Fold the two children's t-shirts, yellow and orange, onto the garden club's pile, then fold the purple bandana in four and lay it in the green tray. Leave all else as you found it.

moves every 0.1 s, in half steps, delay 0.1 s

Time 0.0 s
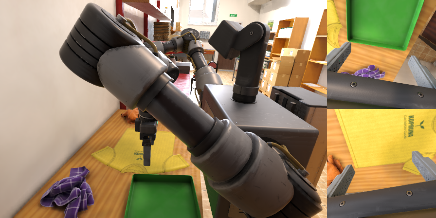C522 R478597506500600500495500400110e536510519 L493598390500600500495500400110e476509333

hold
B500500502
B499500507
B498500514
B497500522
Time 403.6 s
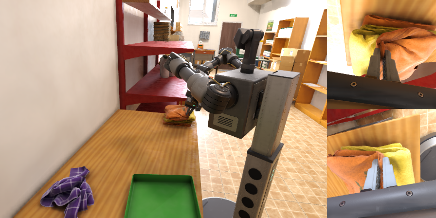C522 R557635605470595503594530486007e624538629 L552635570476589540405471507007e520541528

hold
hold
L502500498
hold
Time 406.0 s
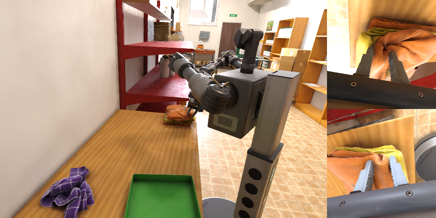C522 R561637604467594503594533487030e629542631 L556636570474588539405468507030e526541531

hold
R500496500 L500498498
R504482501 L504484497
R510464501 L509464495
R512436498 L510436488e518426481
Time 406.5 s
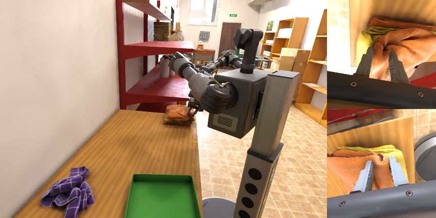C522 R561635604467595503594533487030e630541631 L556634569474588539405469507030e526541530

R509416495500502498500 L507414481500502498500e510408468
R502408488497506492500 L489408467497508494500e466410448
R495414480494512487506 L473418453496514488506
R487426478494516483500 L454430444494520485500
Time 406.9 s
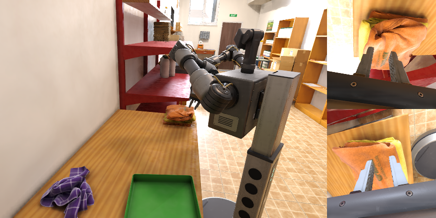C522 R563619603470595502594530484030e634531629 L557619565477589539405471511030e526526525

R485438476494520483500 L445440439494522483500
R488450473492522483500 L441450438494524483500
R490458471492522485500e463458469 L439458436494526485500
R490466469492522487500 L432466435492526487500
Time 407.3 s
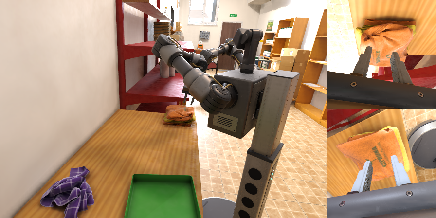C522 R561607598481598501593518469036e628520623 L546607553493592538405482526036e504519507

R487472467490522489500 L426472434490526489500
R485476468491522491500 L420476436489524491500e416514376
R485478468489522491500 L419480439487524492500e433514380
R489484467489522493500 L419484443487524494500
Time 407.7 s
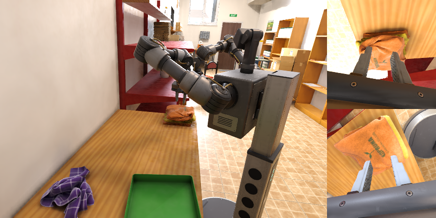C522 R558602592488599497589510455036e622515618 L532601540505594533410490543036e484521483

R490488469489522493500 L420490447487524494500
R490492471489518495500 L425494452487522496500
R490496475491516495500 L434496459490518497500
R494498483494512497500 L451496470492512499500
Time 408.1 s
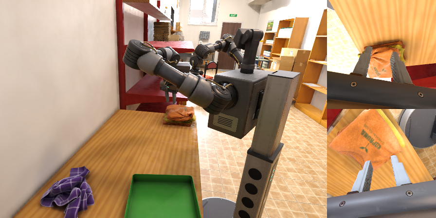C522 R556599586491599492582503443036e618514616 L516599530514596523418498557036e475525464

R496498488496508499500 L467498480494508501500
L482500490496504501500
R500500498498502500500 L494500497
hold
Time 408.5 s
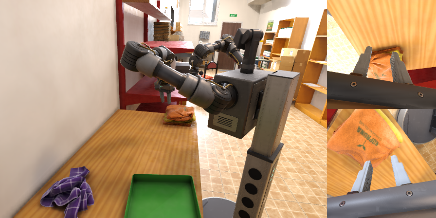C522 R555599584492599490579500439036e617514616 L511599526515597519421500561036e473526458

hold
hold
R497500505502496502500 L497500506500506502500
R489502510504494501500 L490502514503512506500
R480506515506488503500 L481504521503518510500
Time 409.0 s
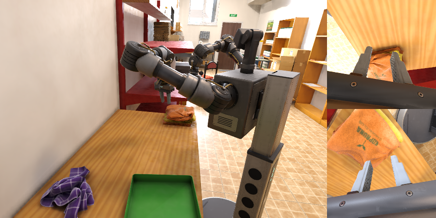C522 R555599584492599489579500439036e617514616 L510599527515597519421500562036e473526458

R472510518508484503500 L471506526504524512500
R467510523513480504500 L466508531504530514500e507494523
R463510527513478504500 L465510535504534516500e507492523
R463510527513478504500 L465508537506534517500
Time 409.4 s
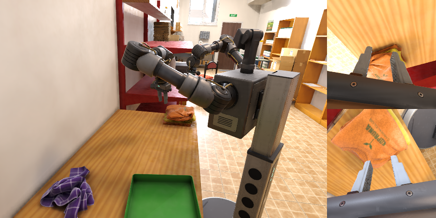C522 R550601588490599494585505447036e613515614 L505600532511597519432493573036e474526462

R465510525513478504500 L463508536504534516500
R465510525515478504500e471494480 L462510534504534516500
R465510525514478502508 L462512532504534516508
R463508525514478502500 L462512532504534518500
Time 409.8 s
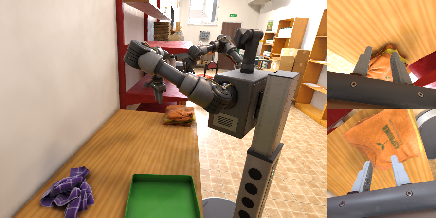C522 R543603593488599501592511462036e607515611 L498602539506598520453485587036e475525467

R463508527514478502500 L460512534502534518500
R465510527514478502500 L463510538502534518500
R466512529514478500500 L465510537500534516500
R465510527514478500500 L465510535500534516500
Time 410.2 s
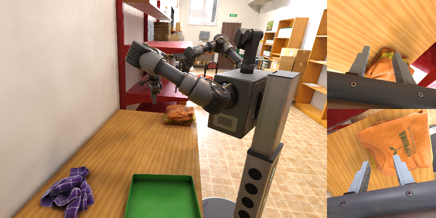C522 R536605598487599509596515477044e601515608 L490605545499598521476479595044e477526472

R465510525514478500500 L464510533501534518500
R465510525514478500500 L464510533501534518500
R465510527514478500500 L464510533498534516500
R463508527516478500500 L462512534498534516500e514498528
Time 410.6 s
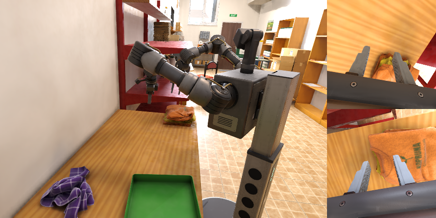C522 R529607603485598516599516493044e596516605 L483607552493597522502478598044e478526478

R463508527516480500500 L462512534499534518500
R463510527516478498500 L462510534499534518500
R463512527514478498500 L464510533498532516500
R463514527514478498500e470524490 L463510536496532517500
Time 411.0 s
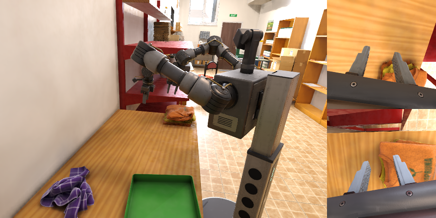C522 R522609609483596523598515510044e590518601 L476609559488597523527481595044e481526484

R463512527516480498500e470524490 L465510535496534517500
R465510527516480496500e471528492 L465508537497534519500
R467508527516480496500e475528493 L467506535497532519500
R471508522514482496500 L468506531496528517500
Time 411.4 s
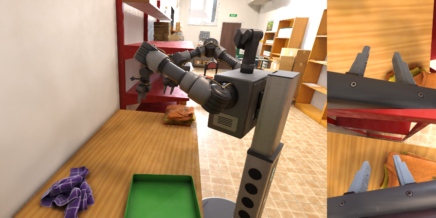C522 R514611614482594530596511525044e584523599 L469611566482596523549488586044e484527490

R474508520512484498500 L471506526496524513500
R480506515510488499500 L478506519497518510500
R485504510506492499500 L488504512499514506500
L493502505499508504500
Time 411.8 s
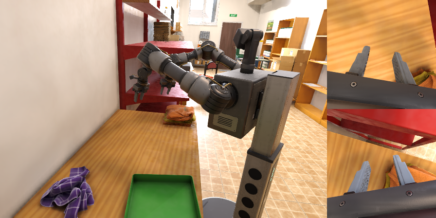C522 R509613618480591535593506536044e580526597 L463612571478594524564496577044e487529495

hold
hold
hold
R500500500 B500500502
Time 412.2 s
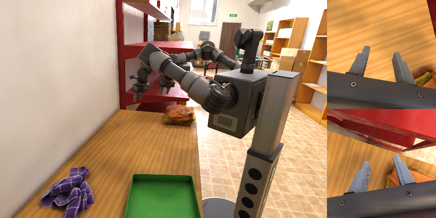C522 R508613619480591536592506538044e579527597 L462613572477594524567497574044e487529496

B500500509
B500500520
B500500532
R497498496 L497500496 B500500542
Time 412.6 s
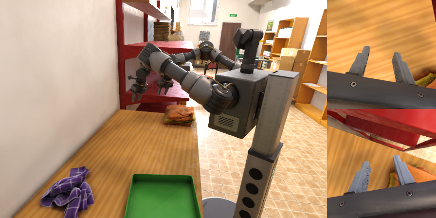C522 R503613615478591535591506541044e576527596 L459613566476594523564498577044e487529493

R497498494 B500500551
R497498496 L499498496 B500500559
L499498496 B500500565
R500500498 B500500571
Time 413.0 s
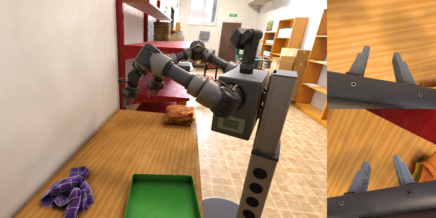C522 R483613595473591531583506555044e560527589 L447613540472594519551498586044e487529474

B500500575
R500500498 B500500580
L502500498 B500500582
R500498498502498500500 B500500582
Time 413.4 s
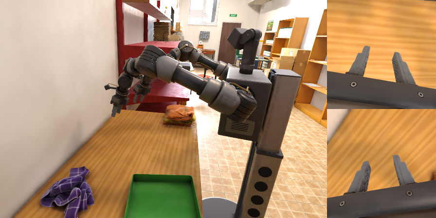C522 R460613562467591524569506573044e538527574 L438613500469594512530497595044e491529446

B500500579
R502498502500500500500 L500498500500498500500 B500500577
B500500573
B500500567
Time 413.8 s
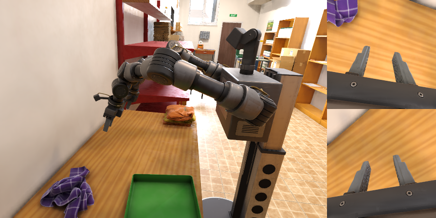C522 R446613524462591516549505587044e518527552 L439613458467594505506497600044e503529417

B500500561
L501500504 B500500552
B500500544
R501500504 B500500534
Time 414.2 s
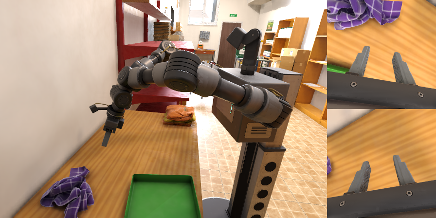C522 R441613494460591510534505594044e506527533 L445613428467594499489497599044e517529398

L501498504 B500500523
R501500504 B500500512
R501500506 L499498506500502500500 B504500508
B515500513
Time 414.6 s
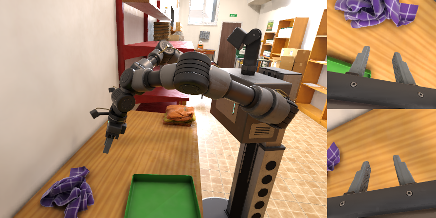C522 R441613483459591507528505596044e503527525 L449613418467594497483497598044e523529391

B530501526
R491506493 L493508493 B543501537
R490508489 L492510487 B550502542
L497506492 B551502544
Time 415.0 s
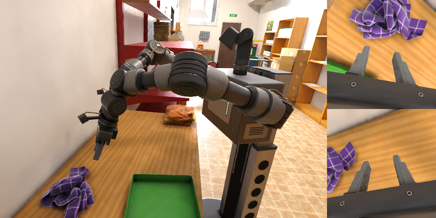C522 R427613467459591503520505598044e489527515 L441612402467594494476497597044e519529383

B544502539
B533501528
B517500514
R505494507 L505494507
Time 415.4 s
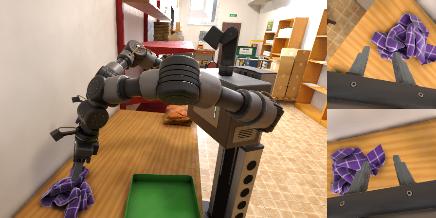C522 R413614443459591500510505599044e467527496 L433613380468594492466497594044e512529368

hold
L503494506
hold
hold
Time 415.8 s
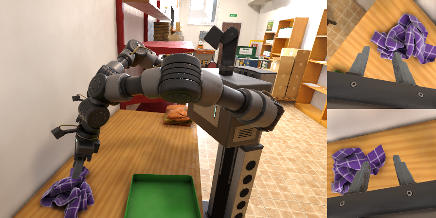C522 R413612444458591499510505599044e466527496 L433612381467594491466497594044e512529367

hold
hold
hold
hold
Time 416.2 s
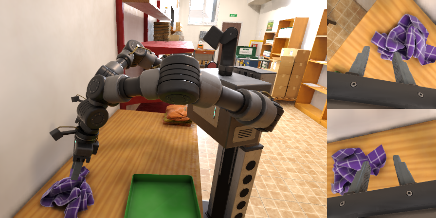C522 R413613443459591499510505599044e466527496 L433613381468594491466497594044e512529367

hold
R494512497500502500496 L498502498
R489526493502502502500 L498502498
R482548490504504501500e490552471 L494506499
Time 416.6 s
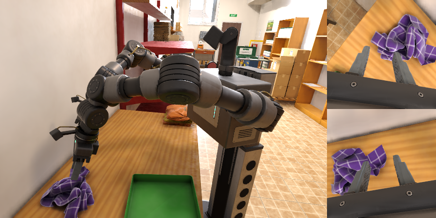C522 R412614443459591500510505599044e466527495 L433613381468594491466497594044e512529367

R476566485505508503500e490570461 L488510498
R470582486505510503500e494582454 L484514498498502500500
R468588488505512503500e497594450 L480516501
R472592490505512503500e501604451 L477516505498504502500
